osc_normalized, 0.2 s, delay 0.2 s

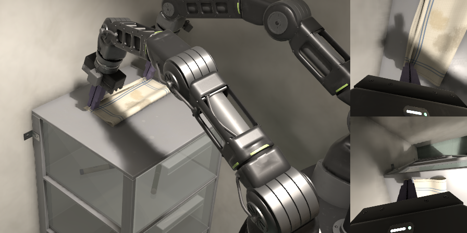R 744 -185 901, 31 2 -95, -95 -5 -31, 2. L 735 49 901, 31 2 -95, -95 -6 -31, 2. Camera -268 972 1794, 51 -65 -56, -75 -65 8

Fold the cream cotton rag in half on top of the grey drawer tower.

[0.003, -0.002, 0.012, 0.000, 0.000, 0.000, 0.62, 0.001, 0.003, 0.014, -0.014, 0.001, 0.000, 0.62]
